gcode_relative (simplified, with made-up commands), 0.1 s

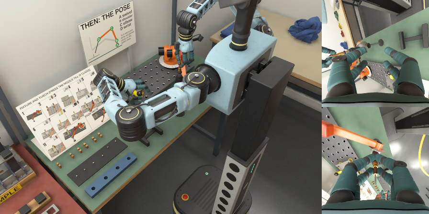R 303 9 1195, 0 0 -100, -93 36 0, 0, tips 19 -6 130, 19 6 130, -19 10 131, -19 -11 131. L 334 250 1130, -31 -67 -67, 23 63 -74, 38, tips 18 27 131, 19 -27 131, -19 -27 131, -19 27 131. Base. Camera -360 886 1987, 48 -52 -70, -74 -68 -1

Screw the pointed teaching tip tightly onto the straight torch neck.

T1 G91 G1 X-1.3 Y0.9 Z-0.1 A0.0 B-0.1 C-4.3 S0.0
T1 M100 (thumb) 0.0 1.6 -0.9
T1 M100 (index) 0.0 -1.9 -2.0
T1 M100 (middle) 0.0 -2.1 -2.0
T1 M100 (ring) 0.0 2.5 -1.7
T2 G91 G1 X0.0 Y0.0 Z0.0 A0.0 B0.0 C0.0 S38.5
